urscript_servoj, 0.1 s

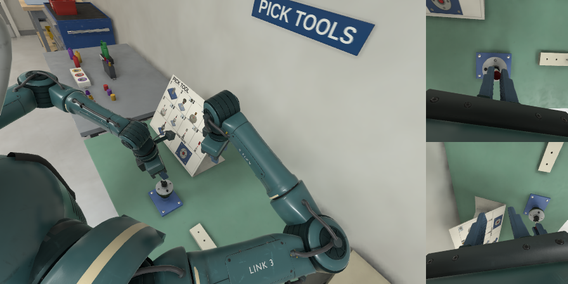R joints 79 54 -60 118 -103 102 158, 454 -226 307, 32 1 -95, -93 17 -32, 40. L joints 88 14 -99 107 70 -70 -124, 410 -58 162, 24 -22 -95, -66 -75 0, 12. Torso joints 494. Base. Camera 29 -320 747, 71 20 -68, 37 -92 11
servoj([1.3846, 0.9365, -1.0493, 2.0644, -1.7898, 1.7834, 2.7628]) # right
rq_move(163) # right
servoj([1.5358, 0.2428, -1.7284, 1.8596, 1.2146, -1.2240, -2.1700]) # left
rq_move(227) # left
set_torso([0.494])
set_base([0.000, 0.000, 0.0000])

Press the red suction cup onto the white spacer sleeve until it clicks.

servoj([1.5353, 0.2426, -1.7284, 1.8586, 1.2146, -1.2237, -2.1708]) # left
rq_move(195) # left
